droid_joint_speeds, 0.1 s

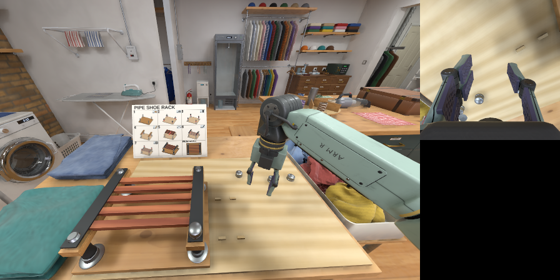R joints 109 107 -65 115 -62 104 61, 489 -281 152, -1 1 -100, 74 68 0, 54. Torso joints 619. Base. Camera 241 -28 511, 81 -26 -52, -31 -95 0

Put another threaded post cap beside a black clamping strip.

[-0.17, -0.04, -0.40, -0.69, -0.34, -0.05, -1.72, 0.55, -0.003, 0.000, 0.000, 0.00]
